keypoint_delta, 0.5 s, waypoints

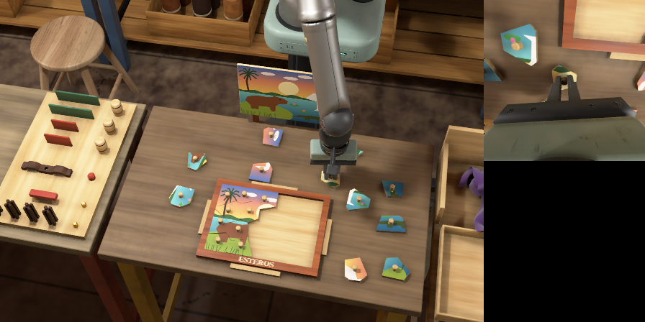R 156 1459 986, 0 100 0, -100 0 5, 12. Base. Camera 1480, -4 81 58, 100 5 0

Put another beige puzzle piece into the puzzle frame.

R499483500496500499505500499 B500500500
